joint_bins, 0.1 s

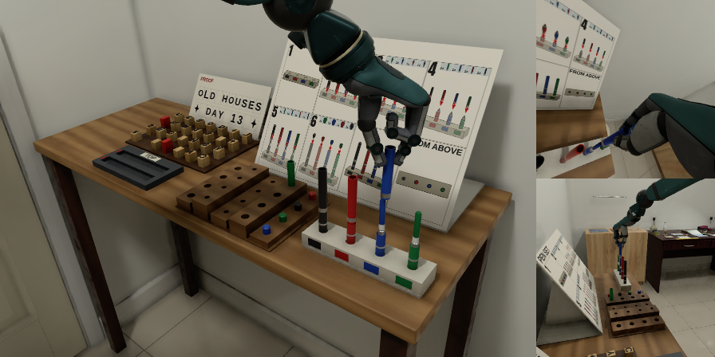R joints 26 41 75 27 0, 695 -298 989, 0 0 -100, 90 -44 0, 0, tips 15 36 124, 16 58 126, 7 45 63. Torso joints 605. Camera 322 -692 1257, 39 78 -48, 88 -48 -7

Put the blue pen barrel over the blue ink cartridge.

128 127 130 126 127 1 128 128 128 128 128 128 128 128 128 128
